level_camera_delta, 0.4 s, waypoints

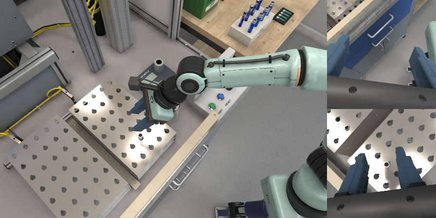R -52 579 260, -57 82 -10, -18 0 98, 44. L 204 490 -112, -10 63 77, 97 23 -7, 94. Camera 1675, 3 89 45, 100 -4 0

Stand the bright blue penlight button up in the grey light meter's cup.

R514570499499530500505
